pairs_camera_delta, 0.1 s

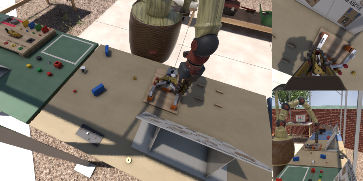R 224 -3 689, -3 55 83, -99 9 -10, 13. Base. Camera 1501, 4 -55 -83

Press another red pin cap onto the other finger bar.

position x=+0 y=+3 z=+4 grip=-13 | base forward=+0 left=+0 turn_left=+0.0
